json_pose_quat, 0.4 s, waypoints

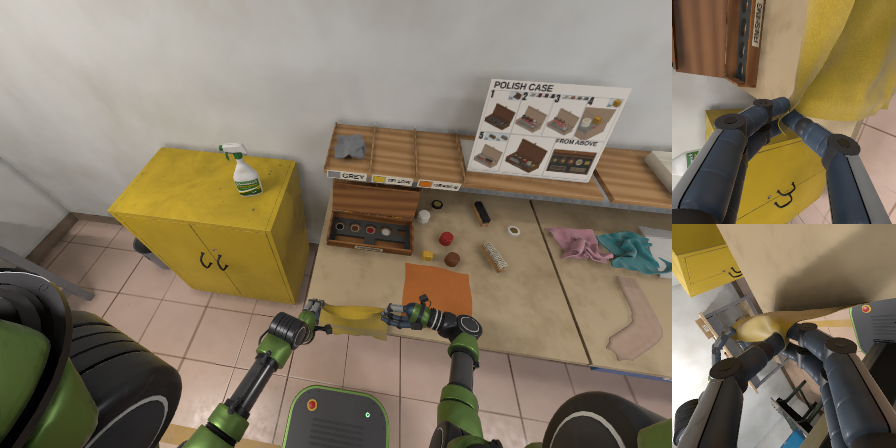R 407 -112 925, 11 76 -64, -34 -58 -74, 0, tips 0 -5 146, 12 5 148, -12 3 147. L 407 113 925, 80 -18 -57, -59 -9 -80, 0, tips 0 6 146, 12 -3 148, -12 -3 147. Base. Camera 104 10 1811, 59 9 -80, 14 -99 0
{"right": {"position": [0.407, -0.112, 0.925], "rotation": [0.423, -0.888, 0.179, 0.026], "gripper": 0.000, "thumb": [0.000, -0.005, 0.146], "index": [0.012, 0.005, 0.148], "middle": [-0.012, 0.003, 0.147]}, "left": {"position": [0.407, 0.113, 0.925], "rotation": [0.250, -0.626, 0.627, -0.390], "gripper": 0.000, "thumb": [0.000, 0.006, 0.146], "index": [0.012, -0.003, 0.148], "middle": [-0.012, -0.003, 0.147]}, "base": [0.000, 0.000, 0.000]}

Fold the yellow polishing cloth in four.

{"right": {"position": [0.462, -0.112, 0.922], "rotation": [0.423, -0.888, 0.180, 0.025], "thumb": [0.000, 0.006, 0.141], "index": [0.012, -0.004, 0.144], "middle": [-0.012, -0.006, 0.144]}, "left": {"position": [0.460, 0.113, 0.923], "rotation": [0.250, -0.626, 0.628, -0.389], "thumb": [0.000, -0.004, 0.141], "index": [0.012, 0.007, 0.143], "middle": [-0.012, 0.006, 0.143]}}
